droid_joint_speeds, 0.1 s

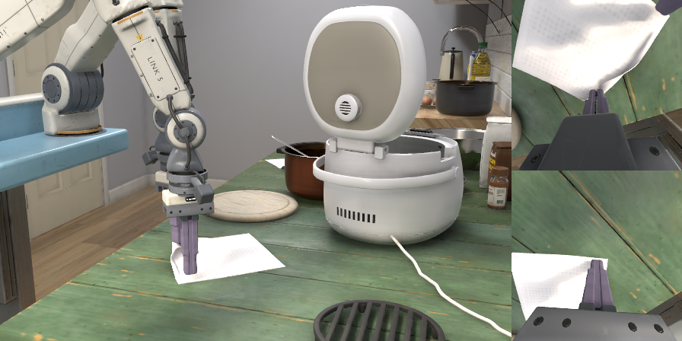R joints -23 45 111 -1 24 -106, 656 -29 28, 0 -1 -100, -78 -63 0, 0. L joints -15 37 136 1 7 -2, 566 107 28, 0 0 -100, -29 -96 0, 2. Torso joints 694. Camera 1056 -848 409, -31 92 -23, 95 32 0

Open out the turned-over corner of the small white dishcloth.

[0.00, -0.06, -0.01, 0.00, 0.07, 0.00, 0.75, 0.00, -0.09, 0.02, 0.00, 0.07, 0.00, 0.75, 0.000]
